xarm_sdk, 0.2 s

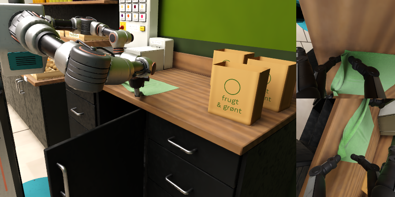R 515 -255 919, 51 53 -68, 47 49 74, 25, tips 0 -22 145, 23 102 130, 0 21 146, -23 99 132. L 513 -11 899, 1 -14 -99, 98 19 -2, 12, tips 0 16 145, 23 -100 131, 0 -15 146, -23 -98 133. Base. Camera 6 -1209 1264, 47 82 -34, 87 -49 2
right.set_servo_cartesian([514.5, -254.6, 919.1, 132.5, 0.0, 136.0])
right.set_gripper_position(165)
right.move_thumb(0.0, -21.6, 144.8)
right.move_index(23.0, 101.7, 129.6)
right.move_middle(0.0, 20.6, 146.2)
right.move_ring(-23.0, 99.3, 132.2)
left.set_servo_cartesian([512.9, -10.8, 898.8, -178.8, 8.1, 100.9])
left.set_gripper_position(84)
left.move_thumb(0.0, 15.6, 144.8)
left.move_index(23.0, -100.5, 131.1)
left.move_middle(0.0, -14.5, 146.4)
left.move_ring(-23.0, -98.4, 133.0)
base.move(0.0, 0.0, 0.0)

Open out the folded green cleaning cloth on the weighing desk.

right.set_servo_cartesian([501.9, -268.1, 932.6, 136.5, 0.7, 142.0])
right.set_gripper_position(192)
right.move_thumb(0.0, -25.6, 144.8)
right.move_index(23.0, 102.6, 128.8)
right.move_middle(0.0, 23.6, 146.2)
right.move_ring(-23.0, 102.2, 129.1)
left.set_servo_cartesian([507.3, -11.5, 895.7, -178.8, 8.1, 100.9])
left.set_gripper_position(150)
left.move_thumb(0.0, 21.6, 144.8)
left.move_index(23.0, -103.7, 127.9)
left.move_middle(0.0, -16.5, 146.4)
left.move_ring(-23.0, -102.2, 129.2)
